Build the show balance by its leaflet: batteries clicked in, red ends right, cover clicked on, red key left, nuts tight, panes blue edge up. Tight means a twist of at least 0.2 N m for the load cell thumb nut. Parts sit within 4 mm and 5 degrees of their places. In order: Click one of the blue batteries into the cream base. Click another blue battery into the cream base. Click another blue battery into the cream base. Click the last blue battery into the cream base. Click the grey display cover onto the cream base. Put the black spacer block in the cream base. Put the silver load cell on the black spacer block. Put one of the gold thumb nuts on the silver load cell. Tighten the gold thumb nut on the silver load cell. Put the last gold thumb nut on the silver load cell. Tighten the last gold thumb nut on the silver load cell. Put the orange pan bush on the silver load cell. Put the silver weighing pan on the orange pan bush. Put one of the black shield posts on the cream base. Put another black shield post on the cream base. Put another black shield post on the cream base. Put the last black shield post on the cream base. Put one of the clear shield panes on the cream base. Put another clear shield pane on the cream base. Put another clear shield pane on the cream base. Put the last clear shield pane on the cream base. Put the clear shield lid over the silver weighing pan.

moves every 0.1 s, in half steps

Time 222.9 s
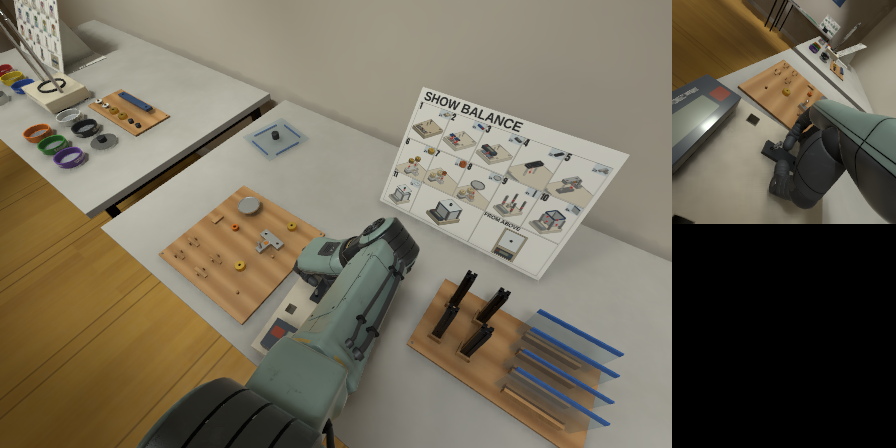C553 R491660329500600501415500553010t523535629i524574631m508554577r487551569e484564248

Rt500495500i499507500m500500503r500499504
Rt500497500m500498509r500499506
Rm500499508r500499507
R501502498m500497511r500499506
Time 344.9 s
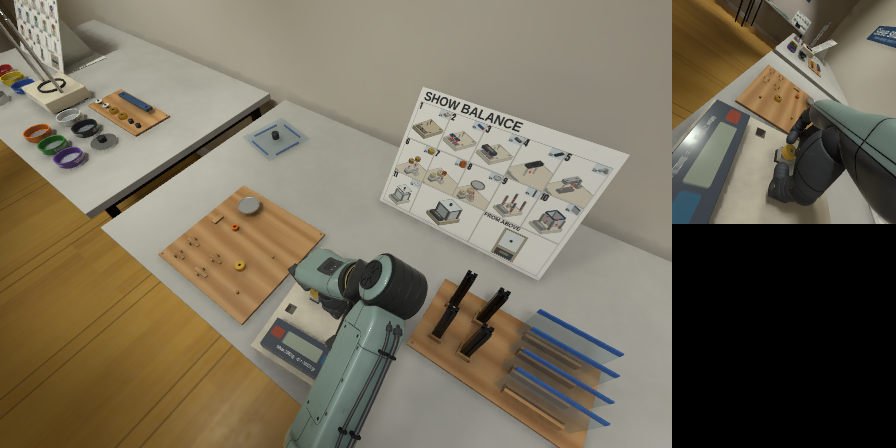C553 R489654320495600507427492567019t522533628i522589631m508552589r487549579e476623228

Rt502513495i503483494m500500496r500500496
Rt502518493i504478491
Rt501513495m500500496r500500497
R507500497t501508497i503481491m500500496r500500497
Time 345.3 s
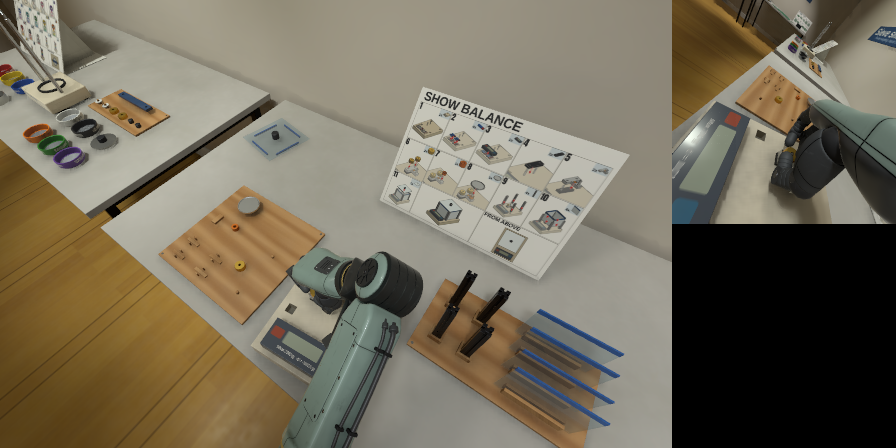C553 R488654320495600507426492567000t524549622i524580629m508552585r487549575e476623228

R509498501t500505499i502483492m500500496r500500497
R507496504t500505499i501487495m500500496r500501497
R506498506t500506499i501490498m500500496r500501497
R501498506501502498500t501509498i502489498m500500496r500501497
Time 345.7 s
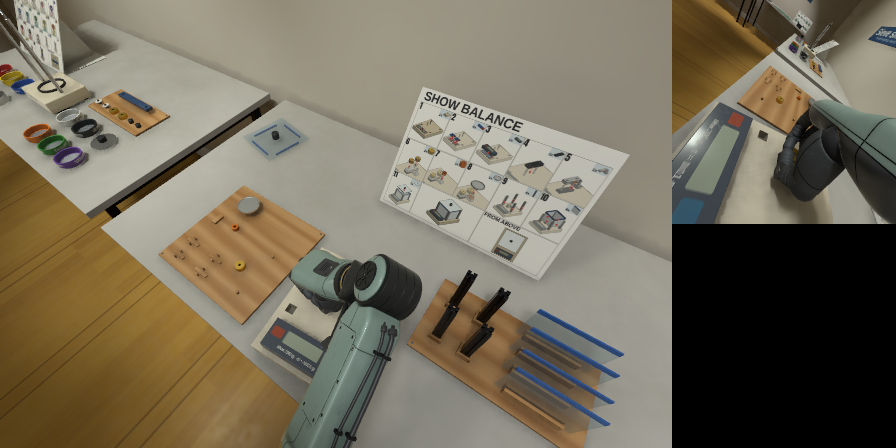C553 R488654319495600507426492567000t524552622i525567625m508552579r487550571e475623227

R501500506t501511496i502488496m500501497r500501497
R501502503t501513495i502487495
Rt501514493i502486493m500502499r500501498
Rt499496505i499502504m500499513r500498511
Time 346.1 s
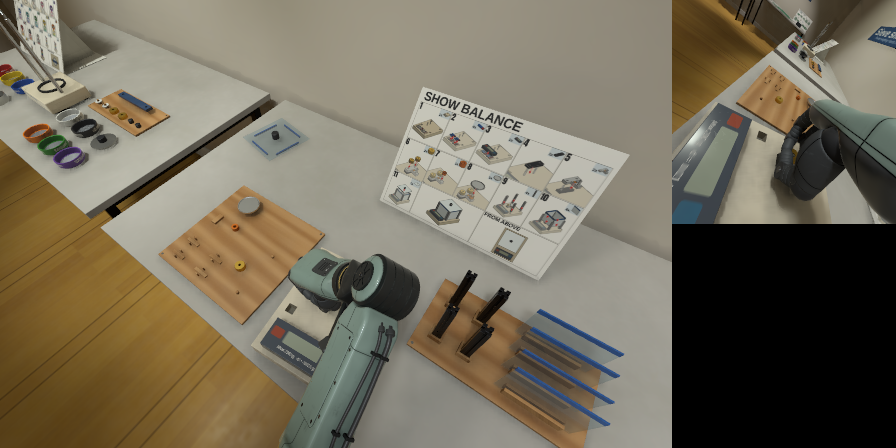C553 R488654319496600507426492567000t524552625i526566627m508553576r487551568e475624227

R500502500t498498504i499499503
Ri500498503
Ri500497501
R502504501t501505497i501495498m500501499r500500499
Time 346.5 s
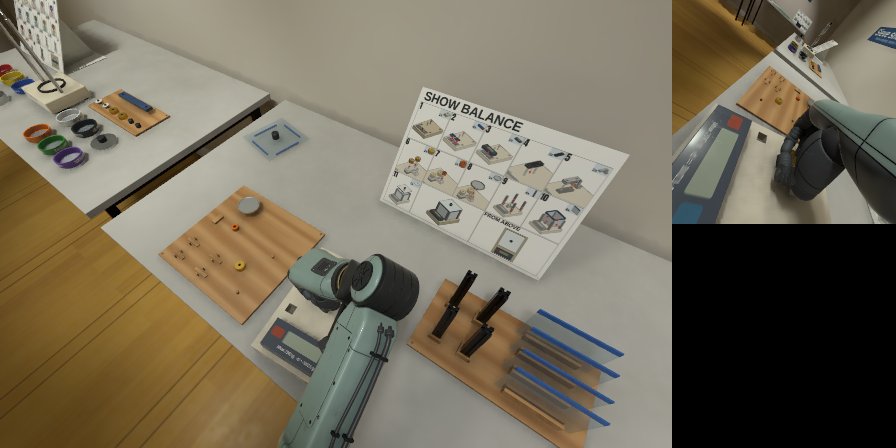C553 R487653319496600507426492567000t522550629i525565630m508552589r487548579e475624227

R502502501t502514492i502488493m500500497r500500497
Rt504521486i504481487m500500496r500500496
R500500500m500500496r500500496
Rt504519488m500500496r500500497
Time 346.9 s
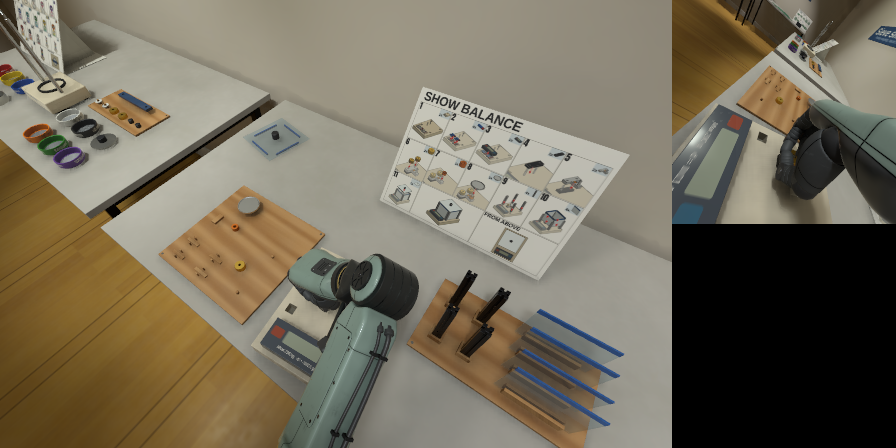C553 R487653319496600507427492567000t521552627i525564630m508552585r487549575e475624227

Rm500500496r500500497
Rm500500496r500501497
Ri504482488m500500496r500501497
Rm500500496r500501497
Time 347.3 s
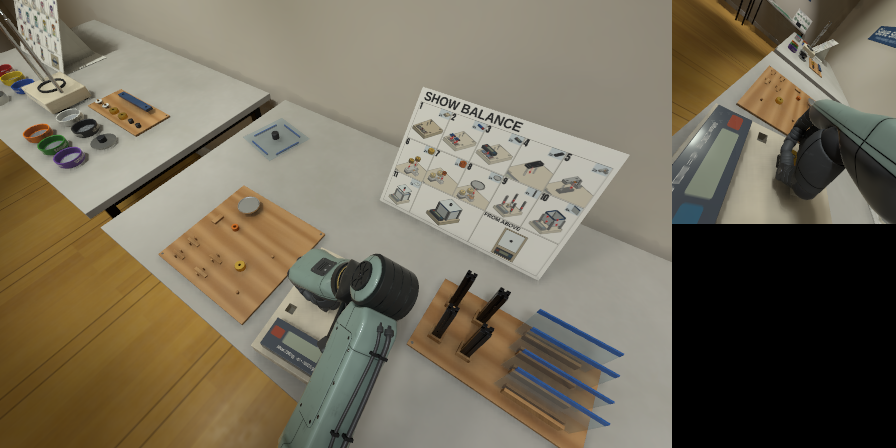C553 R487653319496600507427492567000t521552627i525564630m508553580r487549572e475624227

Rm500500497r500501497
Rm500501497r500501497
Rr500501498
Rm500501499r500501499
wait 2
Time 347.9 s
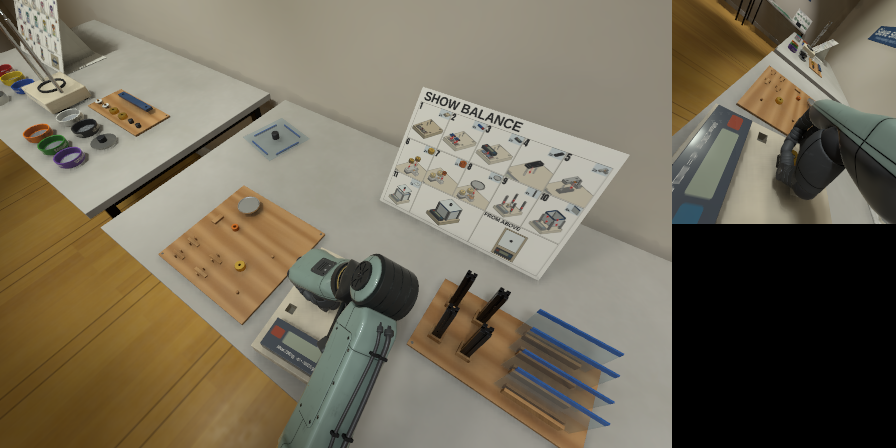C553 R487653319496600507427492567000t521552627i525564630m508554576r487551568e475624227

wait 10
R500500500500504500500
R501500498500508500500
R501500498499508502500
R502500501499508502500
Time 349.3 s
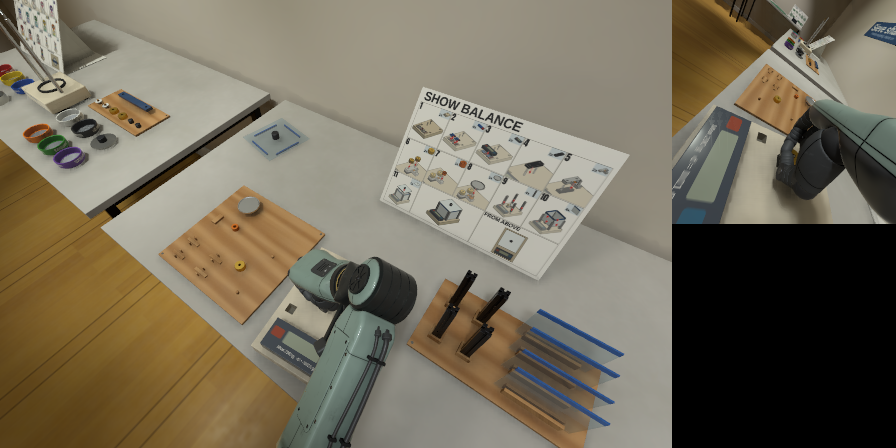C553 R487653319496600507430492571000t521552627i525564630m508554576r487551568e474624226

R502500501500508500500
R500500500500508500500
R500502500500508500500
R500502500500506500500
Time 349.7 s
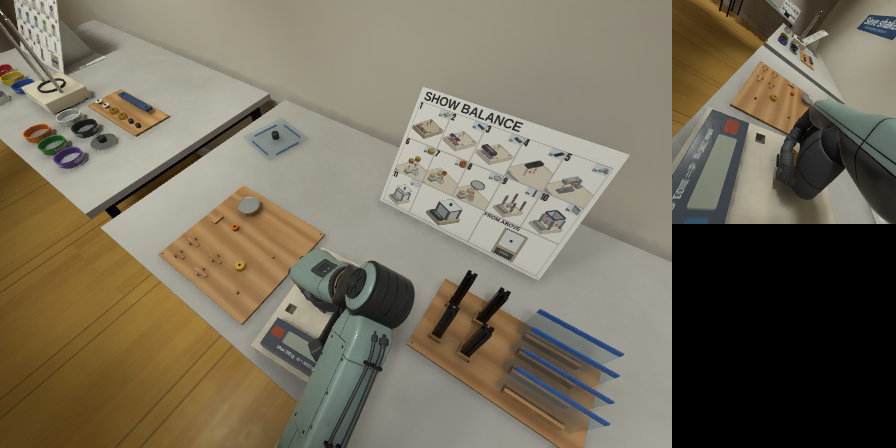C553 R487653319496600507434492575000t521552627i525564630m508554576r487551568e473625224

R502500501500506500500
R502502501499508502500
R502502501500508500500
R502500501500508500500
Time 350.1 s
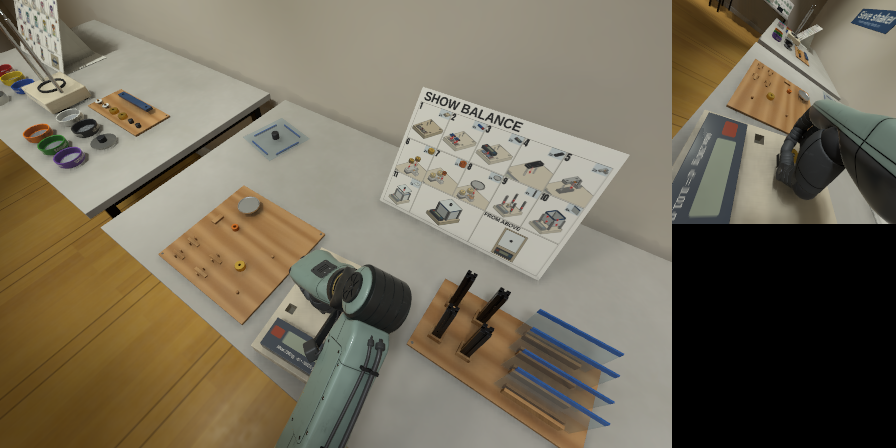C553 R487653319496600507438492578000t521552627i525564630m508554576r487551568e472625223

R502502501500508500500
R502502501500508500500
R502502501499508502500
R502502501499508502500
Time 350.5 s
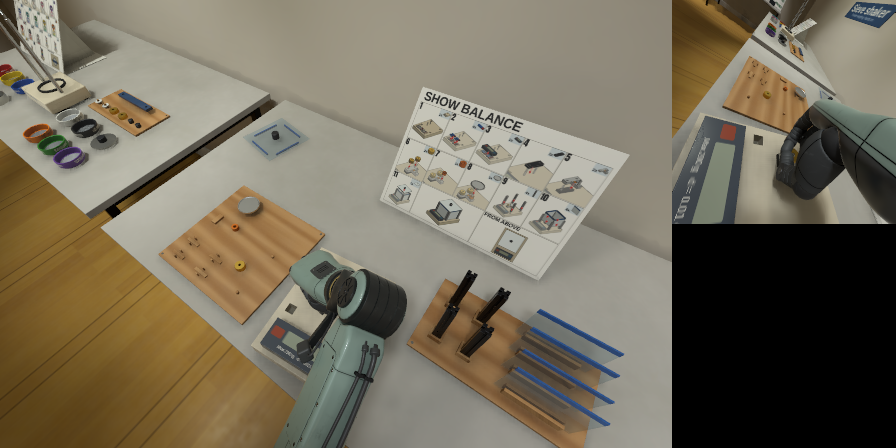C553 R487653319496600507443492582000t521552627i525564630m508554576r487551568e472626221

R502502501500508500500
R503502502500508500500
R503502502500508500500
R504500500500508500500
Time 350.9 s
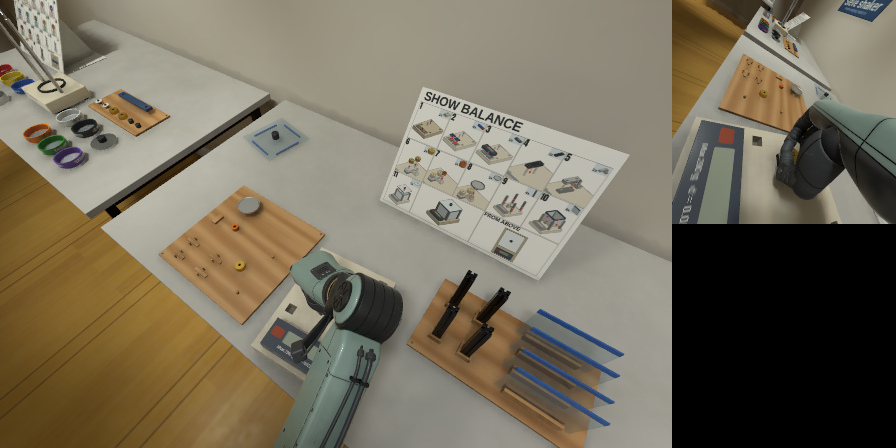C553 R487653319496600507448492585000t521552627i525564630m508554576r487551568e471626220

R504500500499506502500
R503502502499504502500
R503502502500504500500
hold
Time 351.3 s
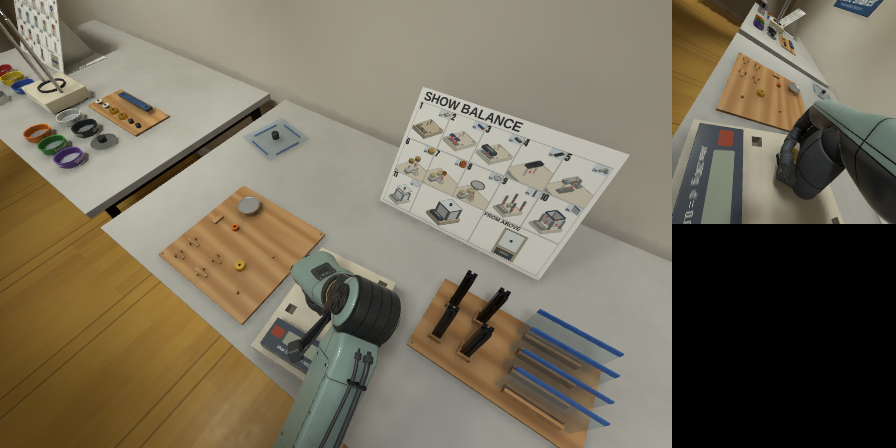C553 R487653318496600507451492587000t521552627i525564630m508554576r487551568e470626219

R503502502500502500500
R503500502500504500500
hold
hold
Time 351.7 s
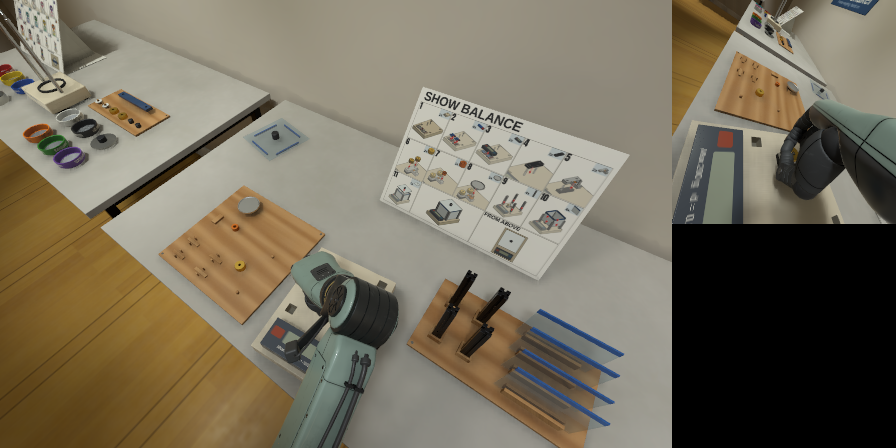C553 R487653318496600507453492588000t521552627i525564630m508554576r487551568e470627218

R503502502500504500500
hold
hold
R503502502498504499500
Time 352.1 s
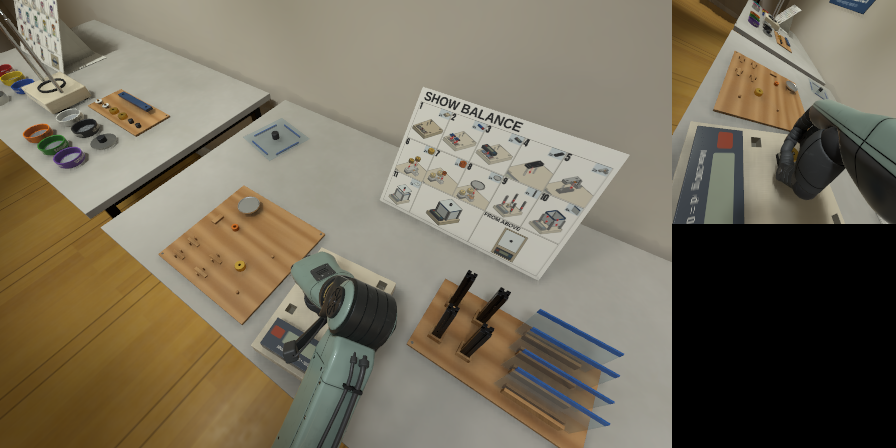C553 R487653318496600508454492588000t521552627i525564630m508554576r487551568e469627218

hold
R503502502499504502500
hold
R504502500500502500500
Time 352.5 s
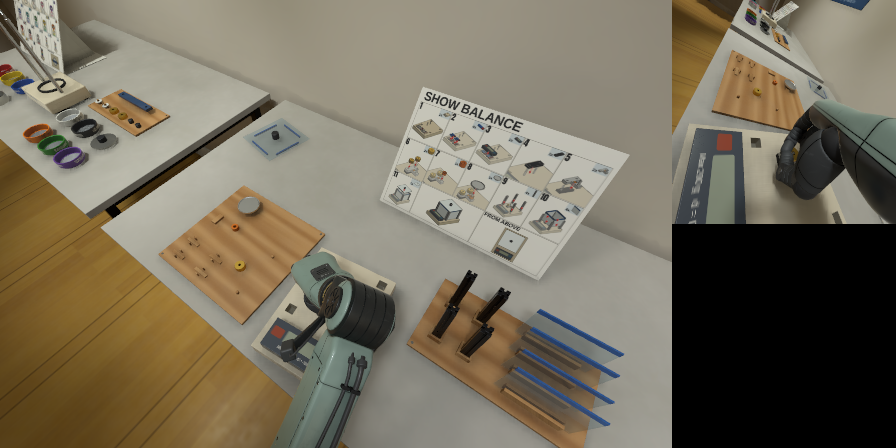C553 R487653318496600507456492589000t521552627i525564630m508554576r487551568e469627218

R503502502500504500500
hold
hold
hold
Rt504515490i503485490m500500501r500500501
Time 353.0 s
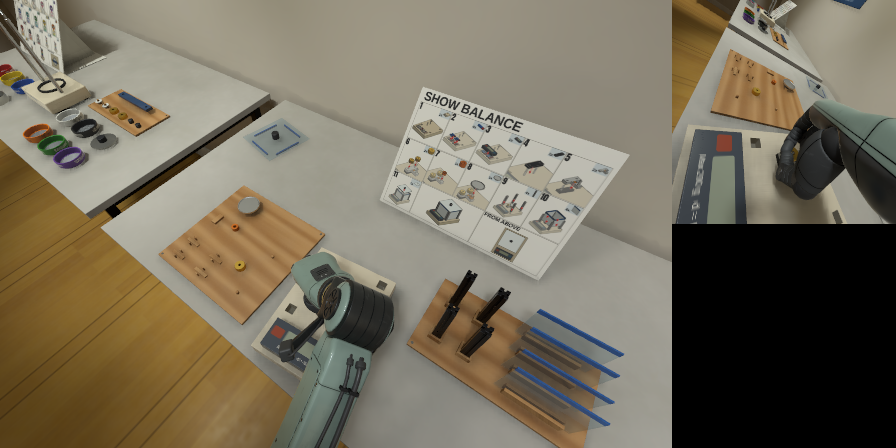C553 R487653318496600507457492590000t521552627i525564630m508554576r487551568e469627217

Rt502501498i500500497m500499506r500498505
Rt501482501i498517500m499501509r500500508
R502500501t500475502i497519501m499499511r500498510
Rt500477503i497522502
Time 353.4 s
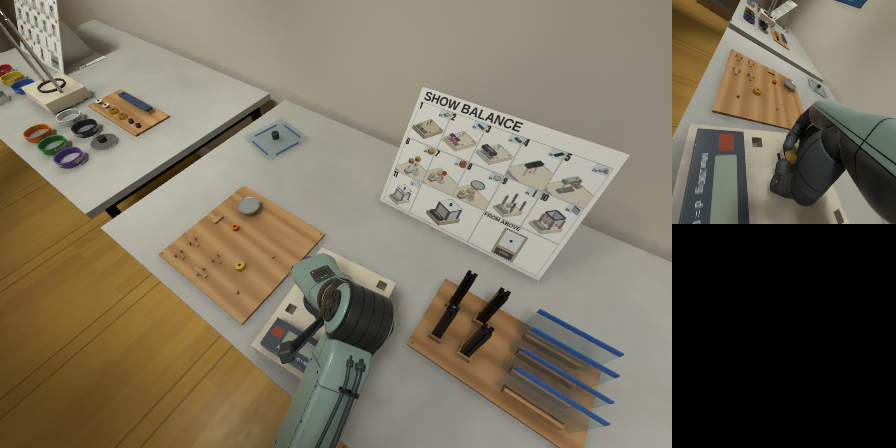C553 R487654318496600507457492590006t522538628i525573628m508553585r487550576e469627217

Ri497519503m500499505r500498504
Ri497515501
Ri498510501
Ri500498500
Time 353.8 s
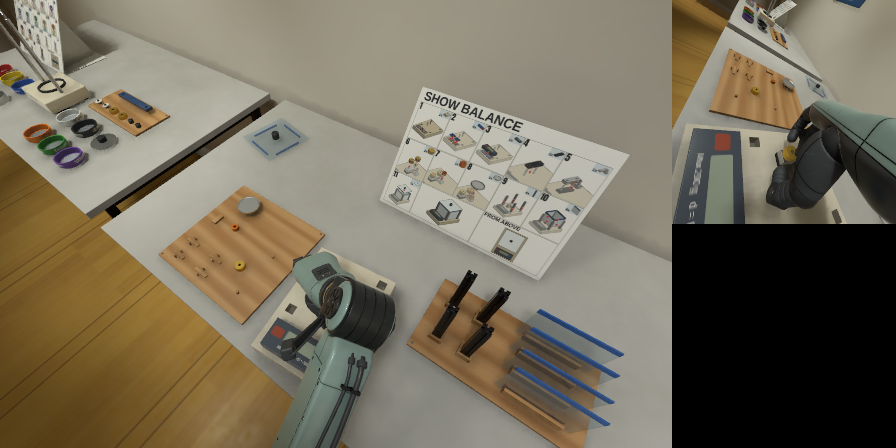C553 R487653319496600507458492590028t522526629i521594630m508552590r487548580e469627218

Ri501494500
hold
Ri500497500
hold
Ri500499500
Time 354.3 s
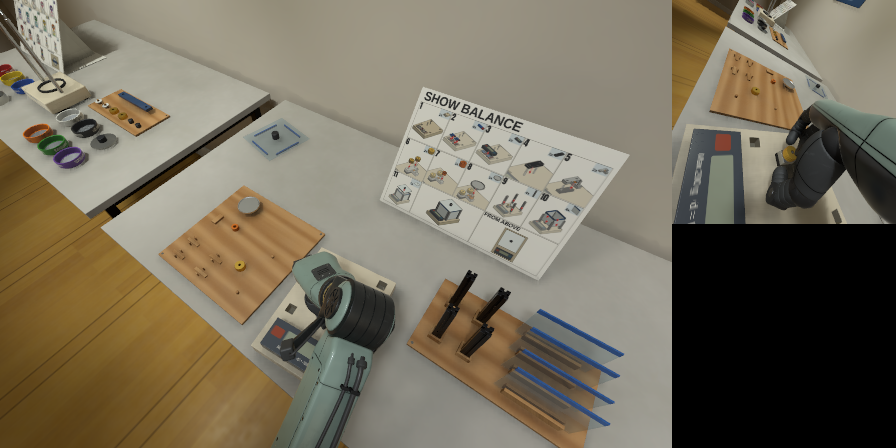C553 R487653319496600507458492590025t522526629i522587630m508552590r487548580e469627218

hold
hold
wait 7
R500500500501488498500
R500500500501474498500
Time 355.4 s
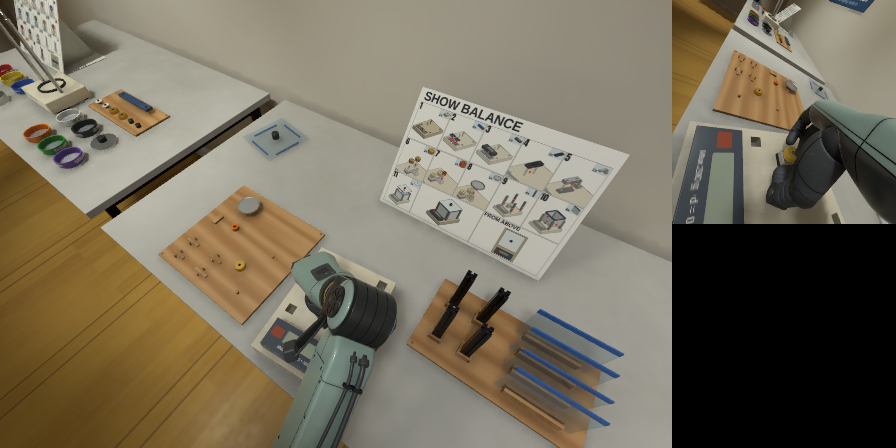C553 R487653319497600507452492587024t522526629i522587630m508552590r487548580e469627218

R502500501501468498500
R501500503501468498500
R499500502501468498500
R500498500501468498500
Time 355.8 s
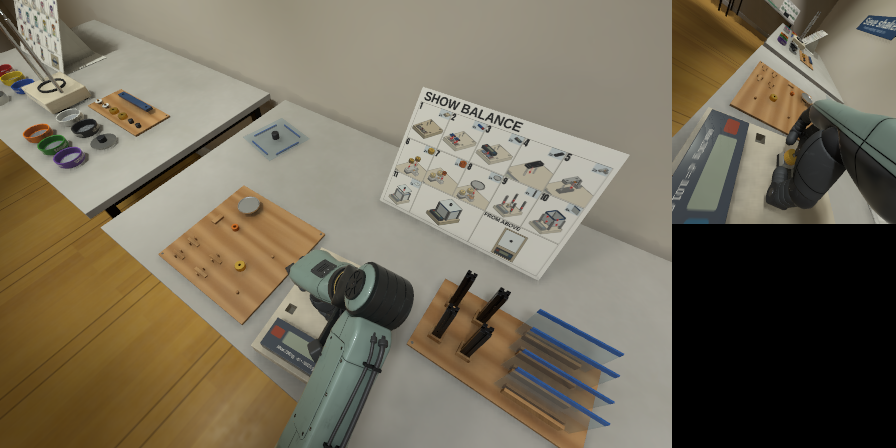C553 R487653319496600508434492575024t522526629i522587630m508552590r487548580e473625224

R500498500501468498500
R500500500499468497500
R499500502499468497500
R497500501501468498500
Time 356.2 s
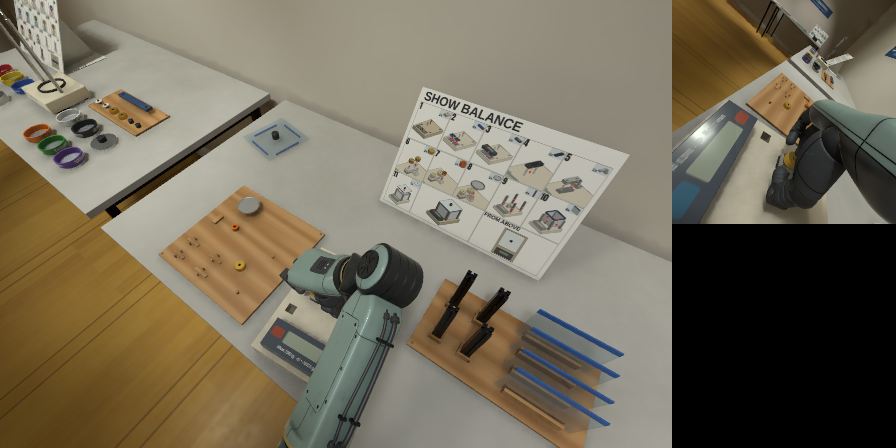C553 R487653319496600508416493553024t522526629i522587630m508552590r487548580e477622230

R498500499501468498500
R500500500500472500500
R499498502500484500500
R499498502500494500500
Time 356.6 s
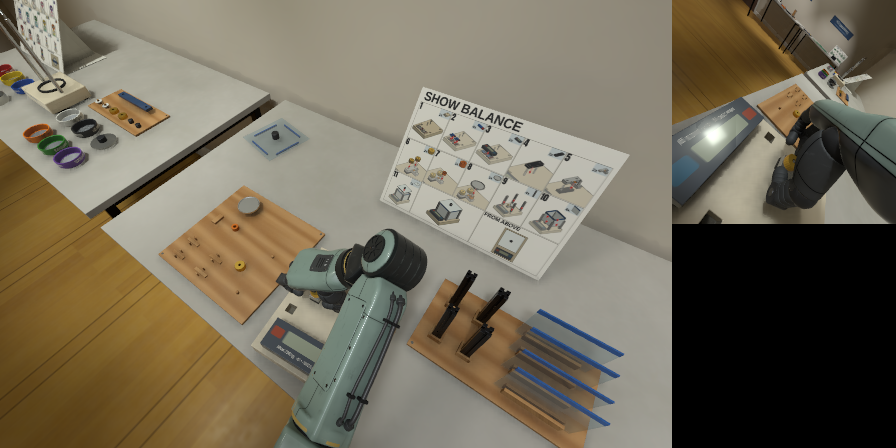C553 R487653319496600508408493538024t522526629i522587630m508552590r487548580e479620235

hold
hold
R502502501498504499500t500503500i500497500
R501502503498508499500t500502500i500498500m500500499
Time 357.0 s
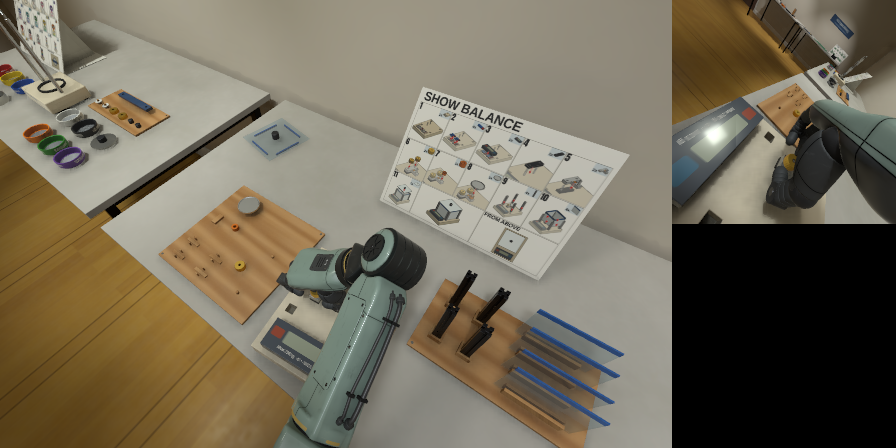C553 R487653319496600507408494540022t522527629i522585630m508552590r487548580e479620235

R501502503499512502500t501504499i501497499m500500496r500501497
R501502506499514502500t500502500i500498500m501500500r500501500
R503502507498520499500t500499500i500499500m500500501r500500501
R502502508498522499500t500501500i500497500m500500499r500500499
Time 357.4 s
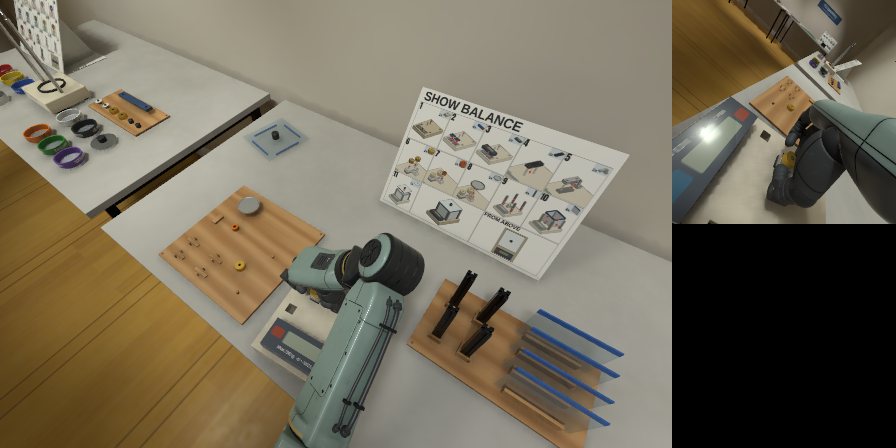C553 R487654321497600506414494551020t522529629i523583630m508552589r487549579e478621234

R502502508497524501500t500501500i500499500m500500501r500500501
R504502509497524501500i500498500m499500500r500499500
R504502509497524501500i500501500m500500502r500500502
R502502508497522501500
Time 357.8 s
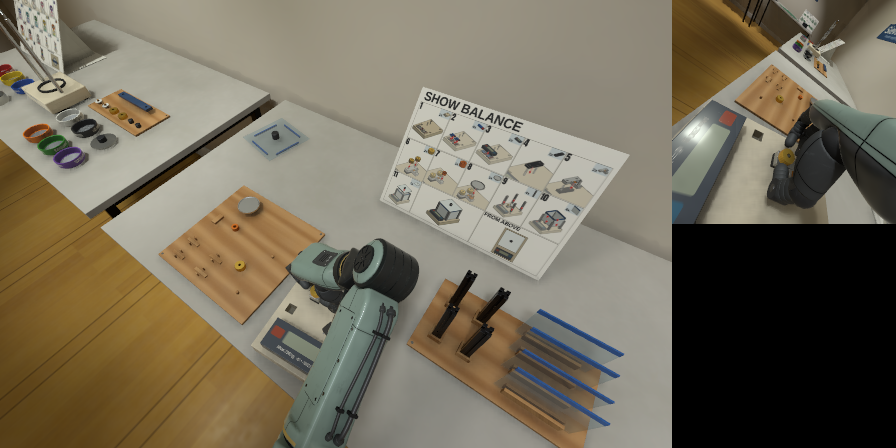C553 R488654323497600504425495566018t522530629i523582630m508552589r487548580e477622231

R503504507500520500500
R501504506500516500500
R501504503500510500500
R501504503
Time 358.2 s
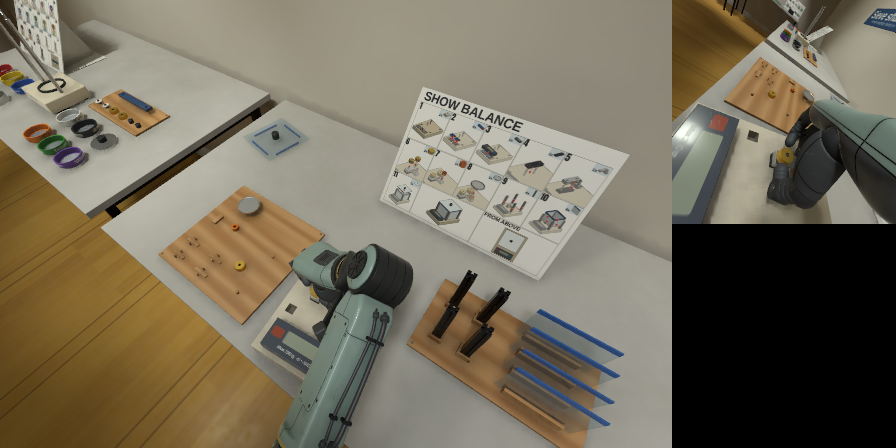C553 R488655324497600504432495573018t522530629i523582630m508552590r487549580e476623230

hold
R500500500
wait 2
Rt500502500i500499500
Rt500505500i500496500
hold
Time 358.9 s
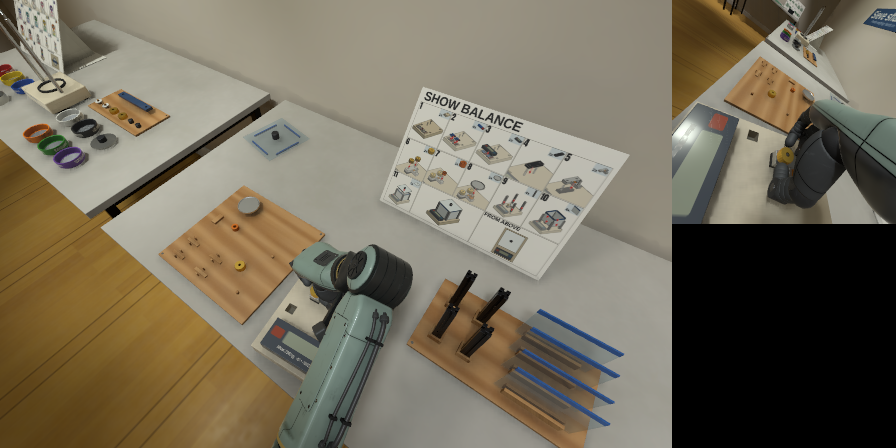C553 R488655324497600504432495573015t522532629i523581630m508552590r487549580e475623229

Ri501496500
Rt500497500i501496501
Ri501496501
Ri500495500
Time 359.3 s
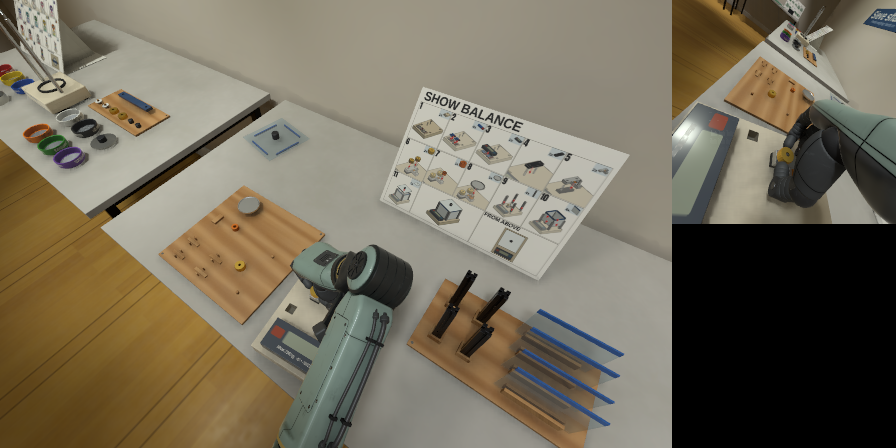C553 R488655324497600504432495573013t522532629i524576631m508552590r487549580e475623229

Rt500499500i500499500
Rt500503499i500498498m500500498r500500498
Rt500504499i500497498m500499496r500500496
hold
